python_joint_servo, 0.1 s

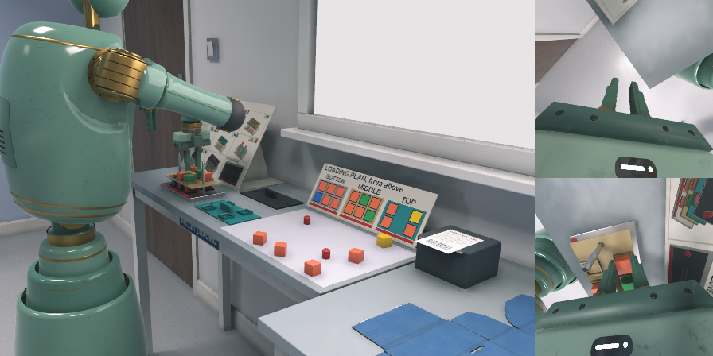R joints 80 -1 -88 90 106 -113 36, 410 79 65, 0 0 -100, 100 1 0, 24. L joints 96 84 -88 121 121 -105 20, 402 401 156, 1 0 -100, -77 -64 -1, 20. Torso joints 255. Base. Camera -283 -1366 441, 55 80 -25, 83 -56 0
right.servo_j([1.403, -0.011, -1.533, 1.570, 1.849, -1.967, 0.627])
right.gripper.move(0.024)
left.servo_j([1.670, 1.467, -1.529, 2.105, 2.108, -1.836, 0.346])
left.gripper.move(0.020)
torso.move(0.255)
base.move(0.000, 0.000, 0.000)

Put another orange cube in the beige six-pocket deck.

right.servo_j([1.400, -0.013, -1.534, 1.567, 1.846, -1.966, 0.626])
right.gripper.move(0.038)
left.servo_j([1.670, 1.467, -1.529, 2.104, 2.108, -1.836, 0.345])
